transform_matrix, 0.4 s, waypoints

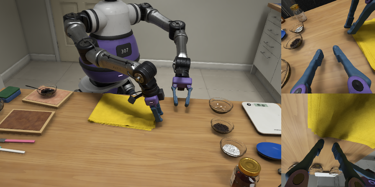R 722 -247 786, 18 25 -95, -66 75 7, 25. L 730 -113 797, 59 -63 -50, -73 -68 0, 30. Camera 1231 -802 1356, -64 56 -53, 65 76 2
right matrix: -0.732 -0.656 0.182 0.722 -0.610 0.751 0.253 -0.247 -0.302 0.074 -0.950 0.786; gripper: 0.025
left matrix: 0.341 -0.733 0.589 0.730 -0.371 -0.681 -0.632 -0.113 0.864 -0.003 -0.504 0.797; gripper: 0.030

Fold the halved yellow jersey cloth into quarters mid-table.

right matrix: -0.732 -0.656 0.183 0.723 -0.610 0.751 0.252 -0.247 -0.303 0.073 -0.950 0.780
left matrix: 0.341 -0.733 0.589 0.730 -0.371 -0.680 -0.632 -0.113 0.864 -0.003 -0.504 0.797
